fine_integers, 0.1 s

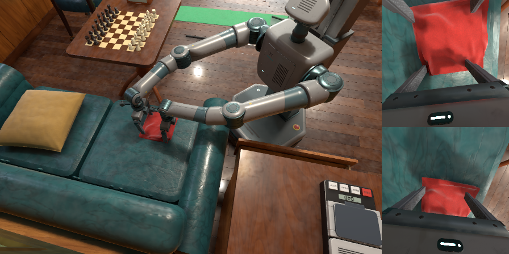R 807 -261 496, -4 4 -100, -71 -70 0, 128. L 719 -155 465, 6 -7 -100, -71 -70 1, 126. Camera 885 471 1604, -22 -44 -87, -85 52 -5
80695,-26065,49558,-28817,11993,731,12796,71861,-15522,46513,28586,-11887,1282,12576

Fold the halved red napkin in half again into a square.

82754,-27420,48195,-29006,12070,-60,12796,71832,-15441,46275,28573,-11857,1238,12580
